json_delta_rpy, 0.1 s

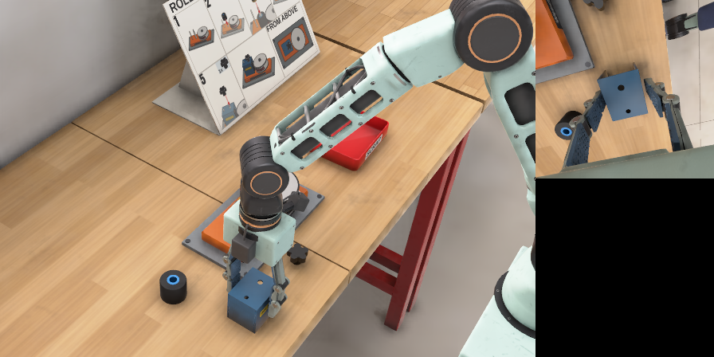R 433 209 912, 0 0 -100, -100 0 0, 70. Base. Camera 27 882 1890, 38 -64 -67, -83 -56 7

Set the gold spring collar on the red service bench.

{"arm": {"grip": 0.55}}
